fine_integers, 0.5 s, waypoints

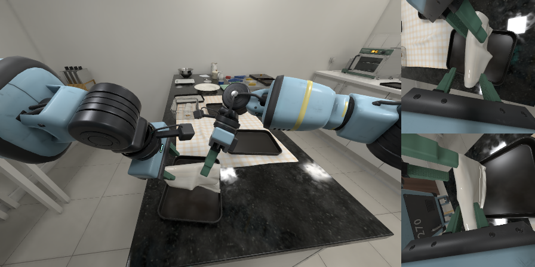R 460 -13 107, -44 40 -80, 86 -8 -51, 27. L 455 76 130, 39 -24 -89, -90 9 -42, 54. Base. Head 0 35. Camera 210 0 404, 82 0 -57, 0 -100 0
46001,-1323,10717,-19345,-15911,1201,2654,45499,7610,13031,-19138,22078,-6706,5446,0,0,0,16,6118

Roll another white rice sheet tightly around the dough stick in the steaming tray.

46058,-1375,10849,-18098,-14186,3408,2413,44965,7516,12632,-16820,20065,-9436,5446,-20,0,0,24,6121
